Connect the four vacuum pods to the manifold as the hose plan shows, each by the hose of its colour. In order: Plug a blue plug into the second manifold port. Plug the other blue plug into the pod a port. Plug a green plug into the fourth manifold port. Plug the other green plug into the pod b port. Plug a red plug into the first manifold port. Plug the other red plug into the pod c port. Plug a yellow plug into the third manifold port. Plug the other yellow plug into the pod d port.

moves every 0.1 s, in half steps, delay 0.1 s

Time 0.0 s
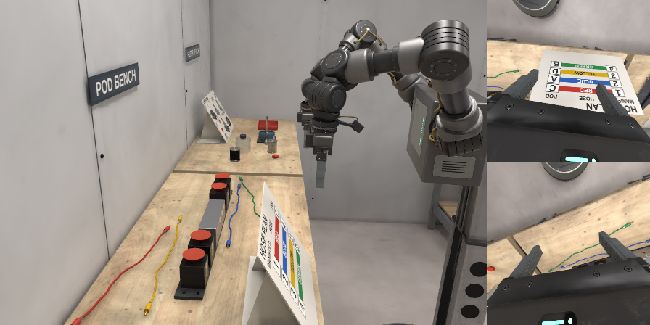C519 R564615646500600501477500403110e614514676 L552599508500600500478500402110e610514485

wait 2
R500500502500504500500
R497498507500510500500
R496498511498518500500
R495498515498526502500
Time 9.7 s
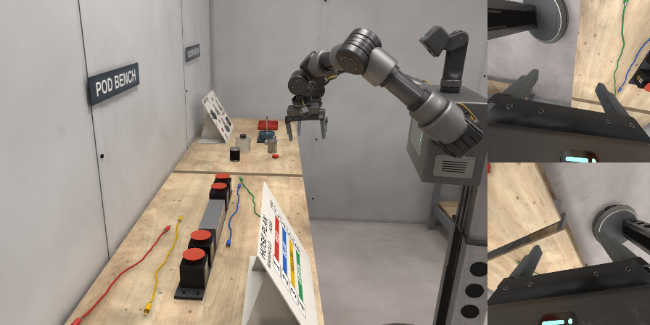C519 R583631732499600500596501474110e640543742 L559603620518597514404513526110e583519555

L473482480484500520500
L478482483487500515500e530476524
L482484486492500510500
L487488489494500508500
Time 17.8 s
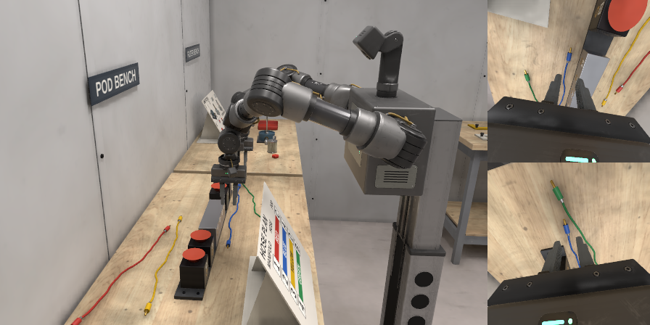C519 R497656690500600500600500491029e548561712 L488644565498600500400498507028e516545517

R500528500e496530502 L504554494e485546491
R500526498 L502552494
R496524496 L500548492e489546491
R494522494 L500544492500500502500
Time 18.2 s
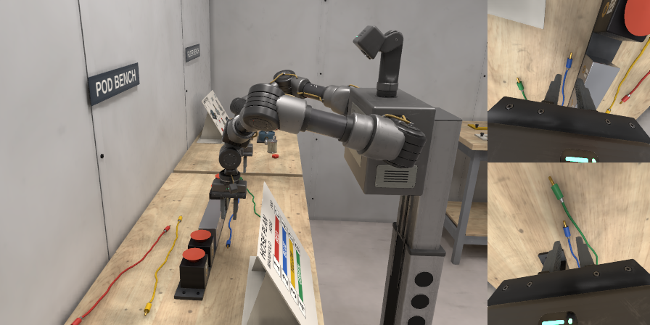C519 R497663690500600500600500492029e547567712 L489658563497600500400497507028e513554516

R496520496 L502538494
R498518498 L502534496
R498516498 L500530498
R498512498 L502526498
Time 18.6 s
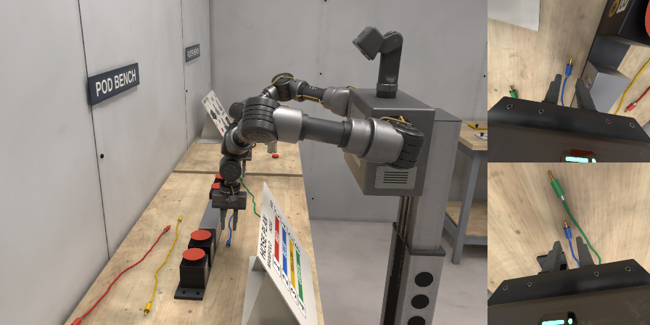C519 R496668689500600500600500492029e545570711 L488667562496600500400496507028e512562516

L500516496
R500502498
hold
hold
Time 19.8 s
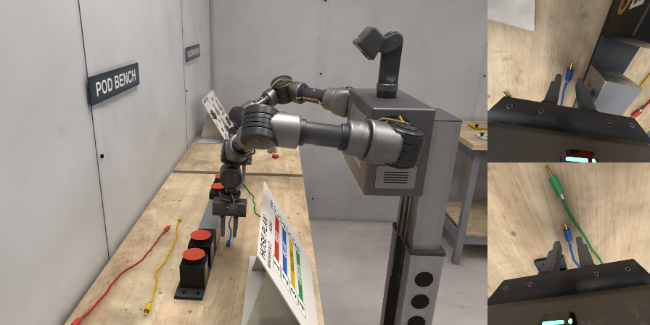C519 R496672688500600500600500493029e544573710 L489672562496600500400496507028e511566516

R500512500 L500510500500498502500
R500512500 L502512500
R500512500 L502512500
R500510500 L500510502
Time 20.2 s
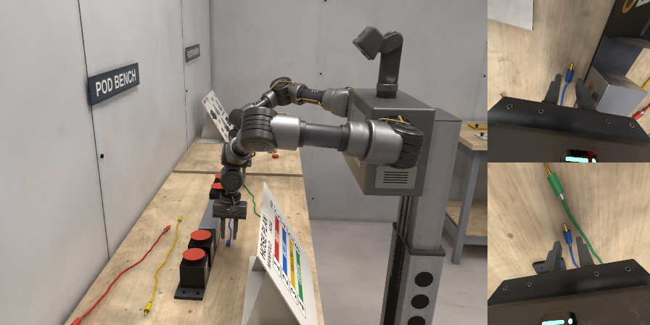C519 R496675688500600500600500493029e544574710 L489675562495600500400495506028e511568516

R500510500 L500510502
R502512500 L500510502e498516496
R502512500 L498510500
R500512500 L498512500
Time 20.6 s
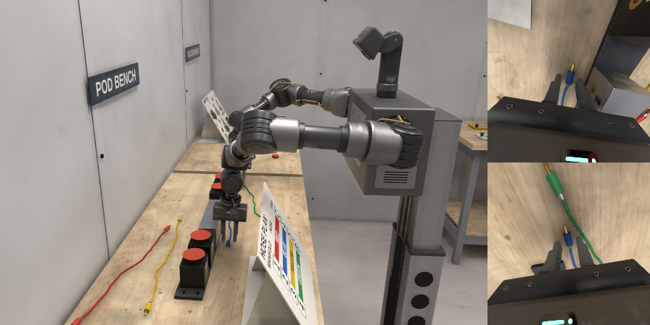C519 R496677688500600499600500493029e543576710 L489677562495600500400495506028e511570517

R500512500 L498512500
R500510500 L498510500
R500508500 L500508500
R500506500
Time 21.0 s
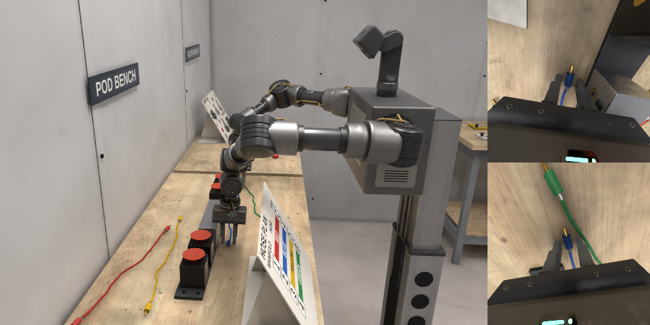C519 R496680689500600500600500493029e543577709 L488679562495600500400495506028e511573517

hold
R500500500
hold
hold
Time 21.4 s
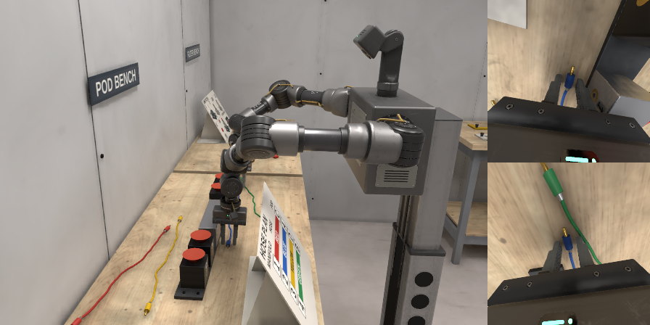C519 R496680689500600500600500493028e543577709 L488680562495600500400495506028e511573517

hold
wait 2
R498502500500500500493 L500502500502500500493
R498504500 L500504500
L500504500500500500500
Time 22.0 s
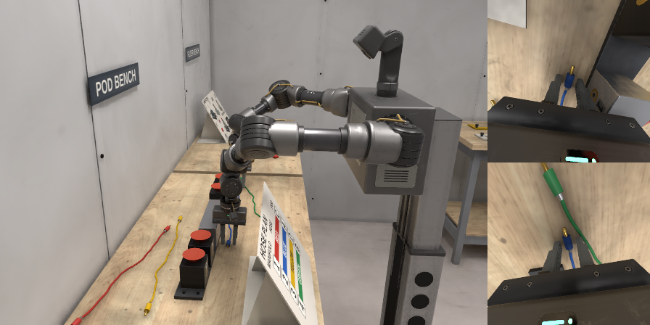C519 R496680689500600500600500493029e543577709 L488680562495600500400495506025e511573516

hold
hold
hold
hold
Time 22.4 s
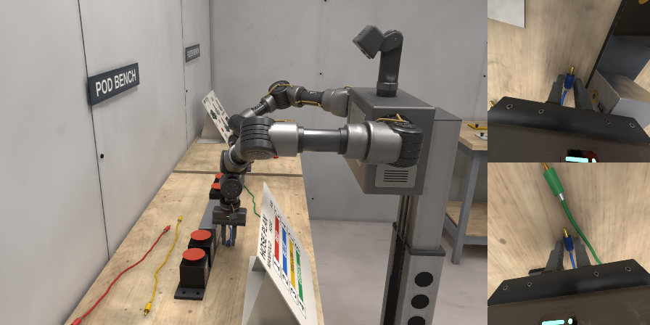C519 R495681689500600500600500493022e543578709 L488681562495600500400495506021e511574517

hold
R500500500500500502479 L500500500500500500479
R500500500
hold
hold
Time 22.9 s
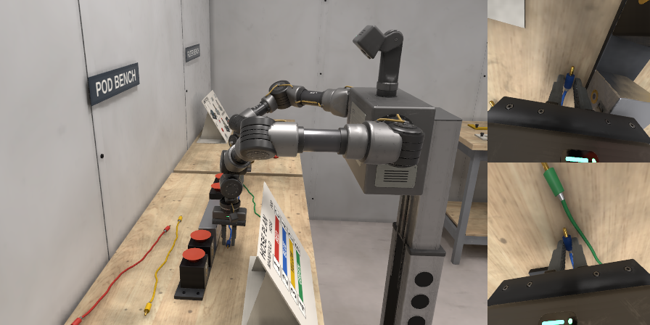C519 R495680689499600500600501493014e543578709 L488681562495600500400495506015e511574517

hold
hold
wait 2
R502490498500498498500 L502488498500502500500
R502478498502496498500 L502478498500504498500
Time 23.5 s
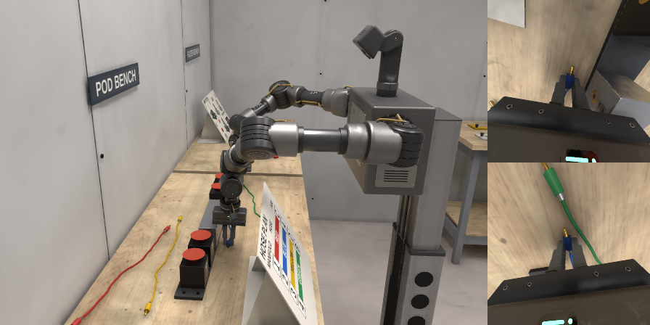C519 R496680689499600500600501493013e543578709 L488680562495600500400495506013e511574517

R502470496502496500500 L502470498500506498500
R502470496500496500500 L502470498500506498500
R502466494500494500500 L502466496500506498500
R502464494500494500500 L504466496500506498500
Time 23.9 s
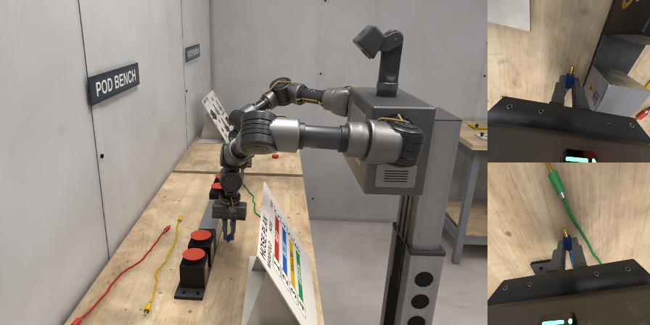C519 R496674688500600500600500496013e543575710 L489674562497600500401497510013e511570515

R502464492500494500500 L504464496500508498500
R501462488500492498500 L502460498500508498500
R503462482500492498500 L502462498500508498500
R505462478500492500500 L502462498498510498500
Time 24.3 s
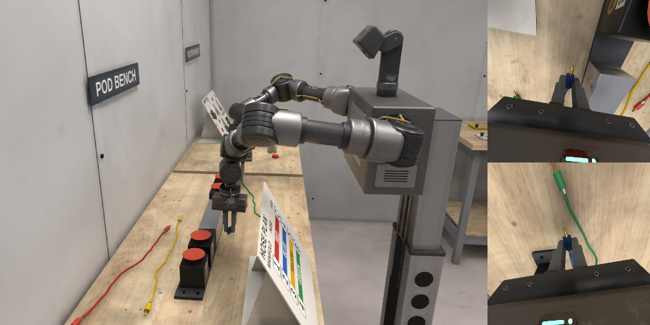C519 R496666686500600500600500501013e544570710 L489666561498600500401498515013e511564514

R505462478500492500500 L502462498498510498500
R505460478500492500500 L502462498500510498500e508464500
R505462476500488498500e495470490 L504464496500512498500
R502462470500484498500 L504464492500516498500
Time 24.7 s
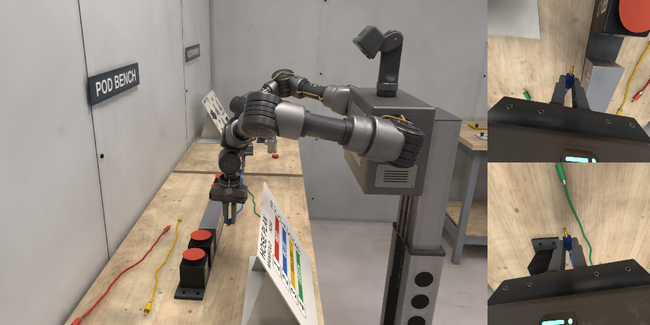C519 R497658681500600500600500507013e544565710 L489658561499600500403499523013e513557513

R502462460500480500500 L501464486500522500500
R501464448500476500500 L499466480500526500500
R500462436500472500500 L496464472500528500500
R500462426500472498500 L500466466500528498500
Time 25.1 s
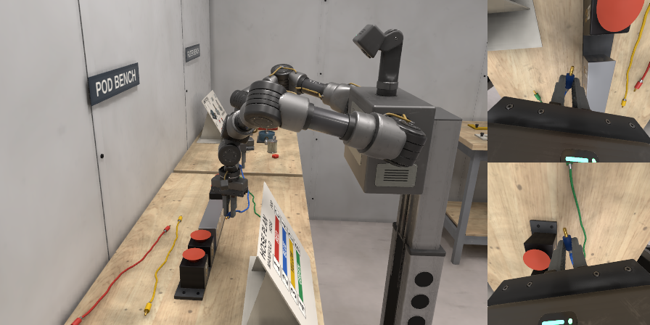C519 R497650672500600500597500523013e542559706 L489651557499600500408500539013e514550511

R495464416500472498500 L500464460500528500500
R491464410500470500500e468470442 L497464456500528500500
R492466404500470500500 L493466450500530500500e513484455
R496468402498472500500 L489466449500530500500
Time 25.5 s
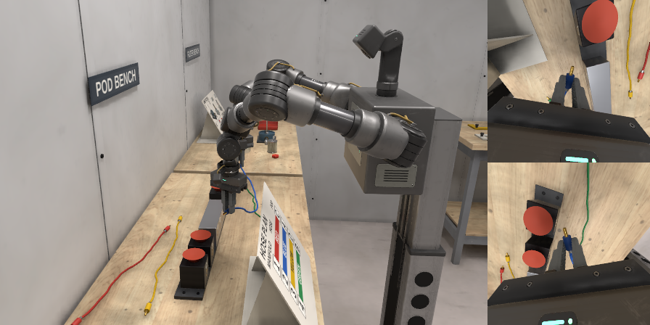C519 R496643654500600501590499544013e536554696 L489643549499600500418500557013e517543504

R496472396498470500500 L491468446500530500500
R496476396500470500500 L495474446500528500500
R494480402500470500500 L497480448500528500500e513494455
R492482406498470500500 L497484450500530500500e511504455
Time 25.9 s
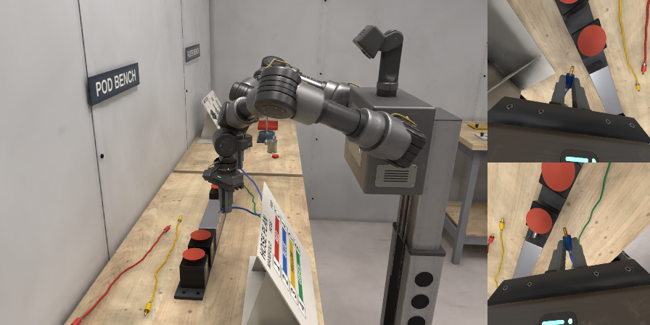C519 R495637632500600501578499562013e529549681 L487637537499600500433499574013e521540494

R491488414498470500500 L497490454500530500500
R493494422500472500500e484490429 L496494460500528500500
R494498430500476500500 L496496464498526500500e506506472
R496500438498478500500 L498498466498522500500
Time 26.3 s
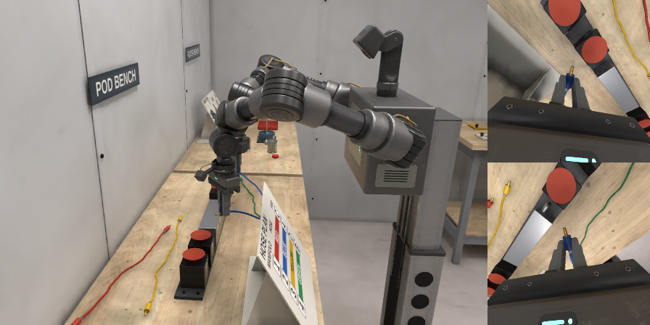C519 R493635614501600500563499578013e525547665 L486635528499600501450499587013e523539486

R498502440498478500500 L500500466500520500500e506512472
R499502442500478500500 L500500468500520500500
R499500446500480500500 L500502470500520500500
R497500448500480500500 L498504470500520500500
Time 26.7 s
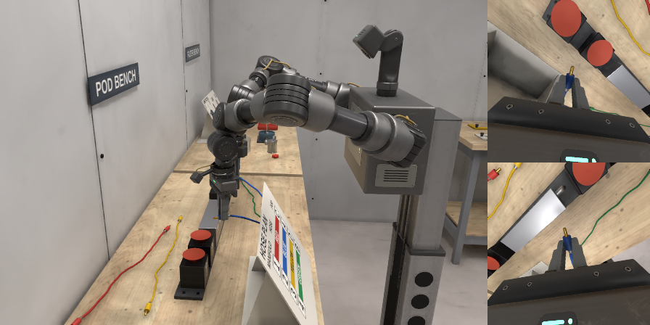C519 R493635603501600500551500586013e523547652 L486635522500600500463500593013e525541480

R497502450498480500500 L498504472500520500500e507510480
R495506452500482502500 L498502474500520500500e505516476
R495508456500482502500 L498504474500518500500
R496508458500482500500 L498506472500518500500
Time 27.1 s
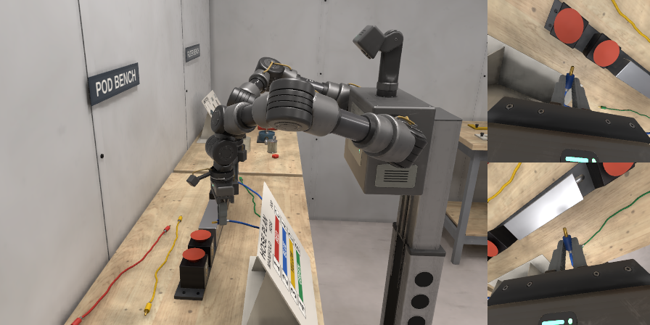C519 R492636591500600500537500593013e522547642 L486636515500600500479499598013e526543475

R496508460500484500500 L498510474500516500500
R498508464500484500500 L499510478500516500500
R500510468498484500500 L499510480500516500500
R500510470498486500500 L497510482500514500500
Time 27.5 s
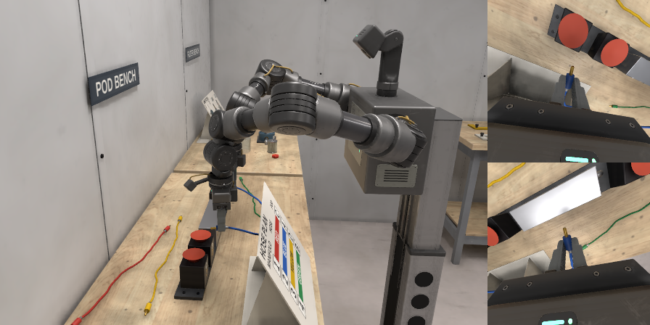C519 R491638584501600500527499596013e523549633 L485638510500600501489499599013e527545472

R498510474500486500500 L497510484500514500500
R499510476500486500500 L497510484498512500500e501514488
R499510478500488500500 L499510484500512500500
R499510480500490500500 L499512486500510500500e501518488
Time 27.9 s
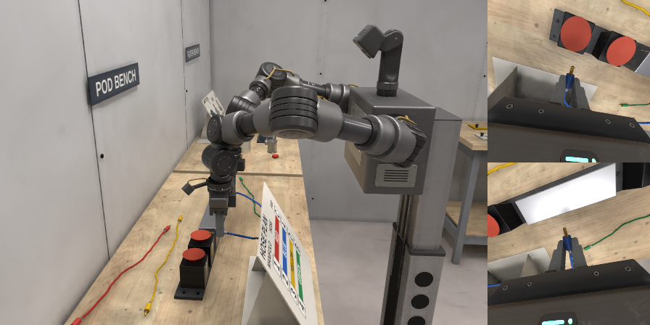C519 R491640578501600500515500599013e523550627 L485640506500600500501500600013e528546470

R499510484500492502500 L499510490500510500500
R501510486500492500500 L500508492500508500500
R500506494 L500504496
R500502498500498500500
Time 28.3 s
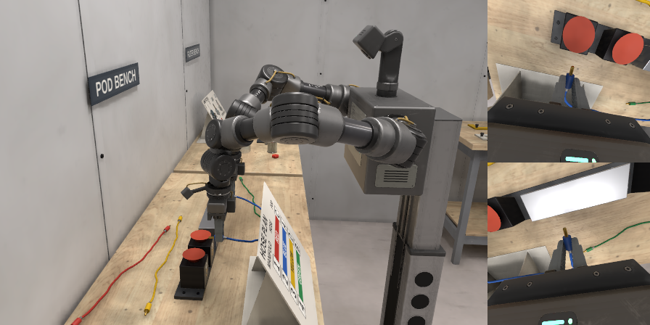C519 R491642574501600500509500600013e524552622 L484642503500600501507499600013e528549468

hold
R502500500
hold
hold
R500506502 L500506500
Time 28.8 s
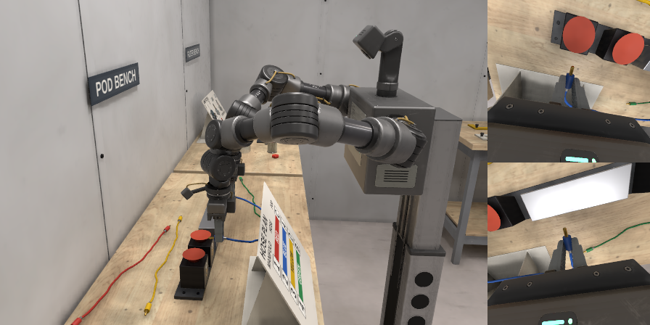C519 R491643574501600500509500600013e524553622 L484643503500600501507499600013e528549468

R500514502 L500514500
R500522500 L502522500
R500524500 L502526500
R500528500 L502528502
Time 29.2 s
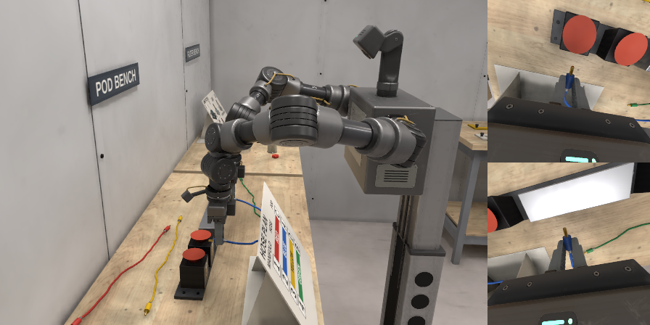C519 R491645574501600500509500600013e523554622 L484645503500600501507499600013e527551468

R500532500 L502532502500502502500
R502536500 L500534502e494530496
R502536500 L500536500e492540494
R502536498498500502500 L498538498
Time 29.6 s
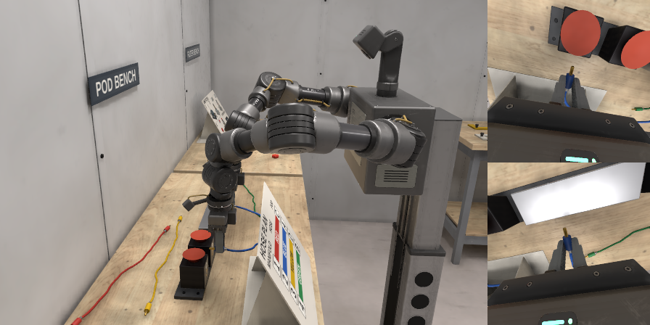C519 R491652574501600500508500600013e522559621 L485652504499600501508499600013e526556467

R500536498 L498540498
R500538502 L498538500
R500534504 L498534502
R500534504 L500534502
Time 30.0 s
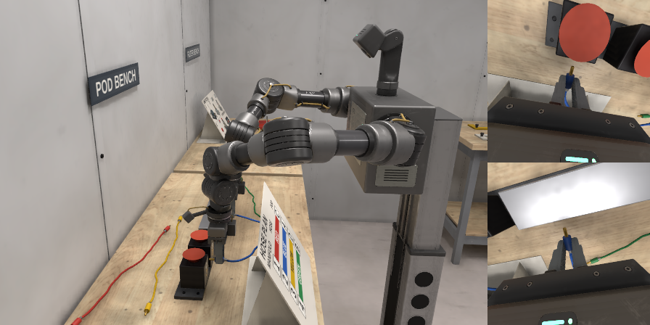C519 R491660574500600499508501600013e521565621 L484661503499600501508499600013e524563467

R502534502 L502534502
R502530500 L502530500
R500526500 L502526500
R500522500 L502522500
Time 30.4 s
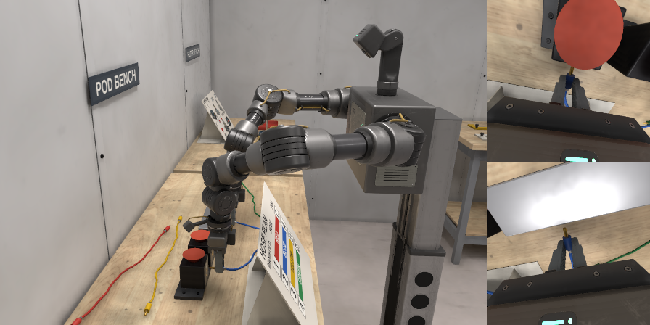C519 R491667574500600499508501600013e521570621 L484668503499600501508499600013e523567468

R500518502e498520502 L502518500
R500510502
L502502500
R500498500
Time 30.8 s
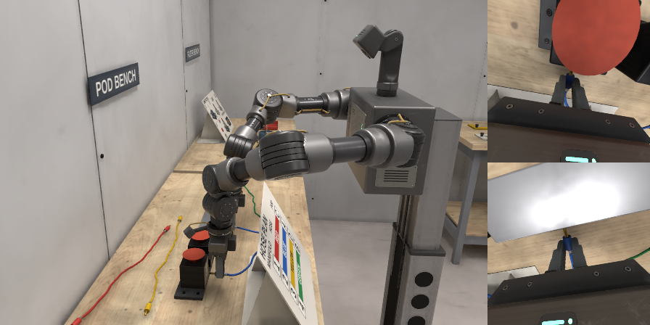C519 R491671575500600499508501600013e521574621 L484672503499600501508499600013e523570468

hold
hold
R498500500
R496500500
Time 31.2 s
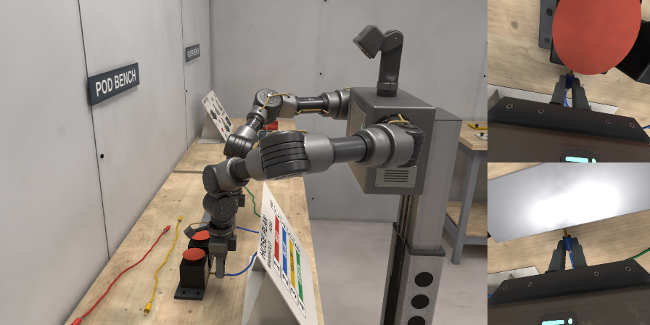C519 R491671574500600499508501600013e521573621 L485671503499600501508499600013e523570468

R494500500
R494500500
R496500500
R496498502 L500500502
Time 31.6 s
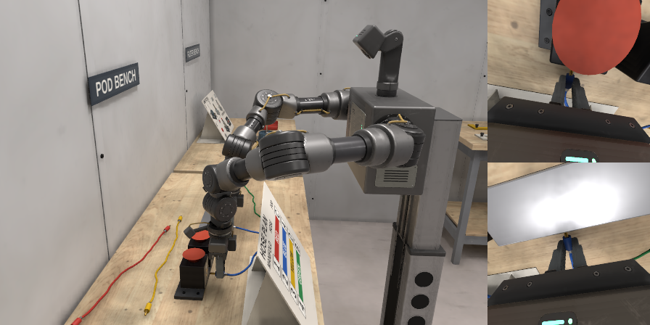C519 R490671574500600499509501600013e521574620 L485671503499600501508499600013e523570468

R494498502
R492500500
R494500500
R496500500
